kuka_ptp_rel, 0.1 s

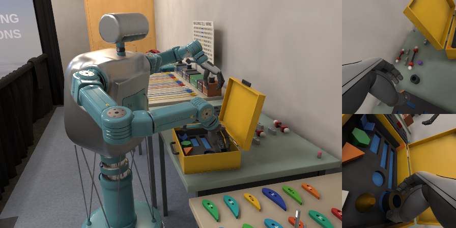R joints 85 38 -78 92 88 -53 -44, 587 -104 855, 30 -2 -95, 6 100 0, 48, tips 15 14 125, 21 77 125, 4 77 125. L joints 86 89 -56 139 74 -78 52, 426 332 983, 0 0 -100, -100 -1 0, 36, tips 15 -21 124, 21 -72 125, 4 -72 125. Torso joints 213. Base. Camera 822 -1072 1347, -39 86 -33, 92 40 -5

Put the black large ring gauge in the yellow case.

R: PTP_REL {A1 -0.48, A2 -0.19, A3 0.12, A4 -0.52, A5 0.51, A6 0.26, A7 -1.16}
R: GRIP(32.8)
L: GRIP(36.1)
